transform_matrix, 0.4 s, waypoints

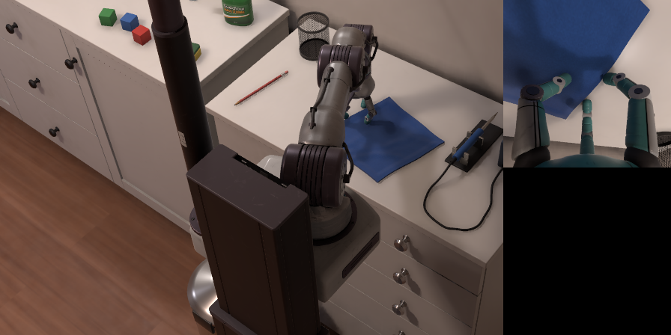R 503 241 15, 0 0 -100, 26 96 0, 48, tips 0 -30 123, 27 15 123, -26 15 123. Camera -641 -632 1443, 45 50 -74, 66 -75 -11
matrix: -0.965 0.263 0.000 0.503 0.263 0.965 -0.002 0.241 0.000 -0.002 -1.000 0.015; gripper: 0.048; thumb: 0.000 -0.030 0.123; index: 0.027 0.015 0.123; middle: -0.026 0.015 0.123

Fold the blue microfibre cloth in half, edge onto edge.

matrix: -0.965 0.263 0.002 0.502 0.263 0.965 -0.003 0.241 -0.002 -0.002 -1.000 0.012; thumb: 0.000 -0.031 0.124; index: 0.027 0.016 0.123; middle: -0.027 0.016 0.123
